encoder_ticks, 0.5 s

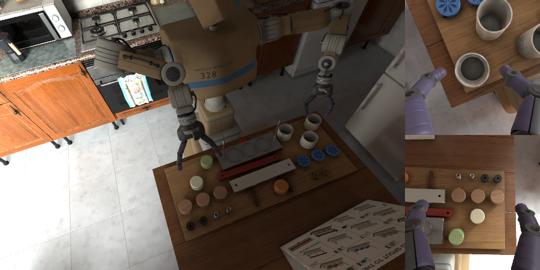R joints 142 30 -125 112 -61 6 -102, 488 -248 259, 54 0 -84, 0 -100 0, 126, tips 0 -74 146, 0 74 147. L joints 123 73 -120 127 -65 -6 -148, 384 367 109, 38 -14 -91, -35 -94 0, 81, tips 0 49 146, 0 -48 147. Torso joints 525. Base. Camera 868 -324 963, -55 14 -82, 35 94 -7
3662,2394,624,3318,1357,2111,886,126,0,-74,146,0,74,147,3444,2876,682,3494,1313,1984,368,81,0,49,146,0,-48,147,525,0,0,2048

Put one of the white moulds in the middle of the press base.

3662,2394,624,3318,1357,2111,885,126,0,-74,146,0,74,147,3371,2876,662,3476,1380,1928,330,81,0,49,146,0,-48,146,525,0,0,2048
